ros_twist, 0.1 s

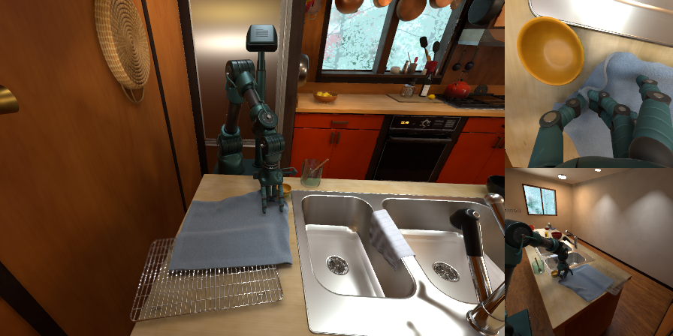R 455 236 949, 0 0 -100, 98 20 0, 0, tips 0 -13 145, 35 78 145, 12 5 147, -12 6 148, -35 78 145. Camera 1212 213 1552, -85 -5 -52, -7 100 0

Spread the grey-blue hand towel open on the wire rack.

twist: {linear: {x: 0.000, y: 0.000, z: 0.000}, angular: {x: 0.00, y: 0.00, z: 0.00}}
gripper: {position: 0.007}
thumb: {thumb_x: 0.000, thumb_y: -0.100, thumb_z: 0.020}
index: {index_x: 0.000, index_y: 0.023, index_z: -0.021}
middle: {middle_x: 0.000, middle_y: 0.100, middle_z: 0.020}
ring: {ring_x: 0.000, ring_y: 0.100, ring_z: 0.020}
little: {little_x: 0.000, little_y: 0.052, little_z: -0.031}
